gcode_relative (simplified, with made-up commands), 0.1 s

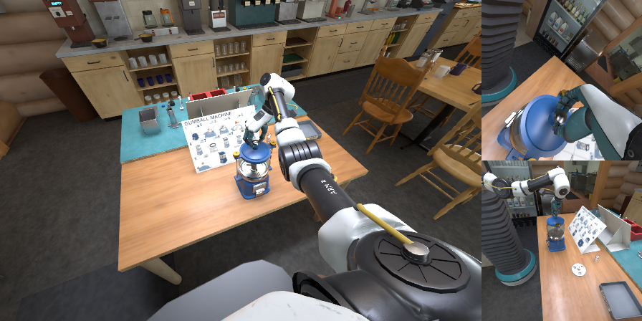R 554 -334 316, 0 1 -100, -3 100 1, 25, tips 15 26 124, 24 67 125, 5 66 125, -10 43 56, -22 42 51. Base. Head -25 48. Camera 65 -39 838, 61 -28 -75, -42 -91 0

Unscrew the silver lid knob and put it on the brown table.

G91 G1 X0.2 Y0.8 Z0.2 A-0.3 B-0.3 C-7.2 S31.2
M100 (thumb) 0.0 -3.2 0.1
M100 (index) -0.2 2.3 0.0
M100 (middle) 0.0 2.1 0.0
